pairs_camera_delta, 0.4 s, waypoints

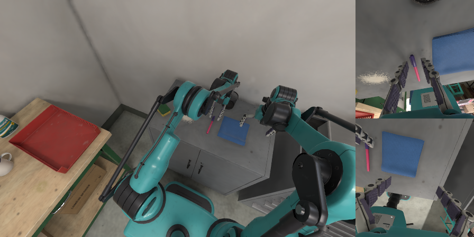R 386 57 766, 0 54 84, 90 36 -23, 116. L 233 -17 941, -15 77 62, 90 37 -24, 37. Camera 816, 0 -54 -84

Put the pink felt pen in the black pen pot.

R: position x=+0 y=+0 z=-1 | L: position x=+0 y=+9 z=+14 rotation rx=+0.1 ry=+0.0 rz=+0.0
